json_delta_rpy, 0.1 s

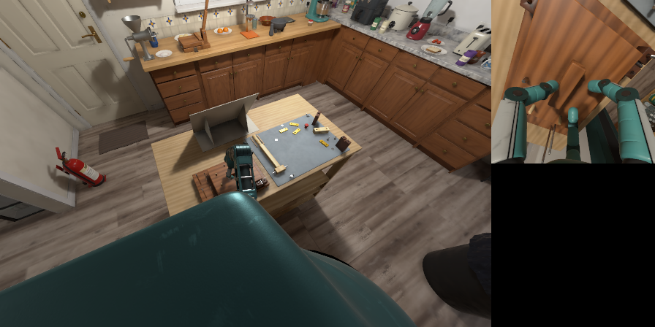R 208 476 109, 0 -2 -100, 4 -100 2, 54, tips 0 -36 152, 31 18 153, -30 18 152. Base. Head 64 56. Camera 61 64 829, 25 50 -83, 90 -44 0

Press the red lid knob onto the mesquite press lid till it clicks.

{"arm": {"position": {"x": 0.3, "y": 0.7, "z": 13.1}, "grip": 0.36}}
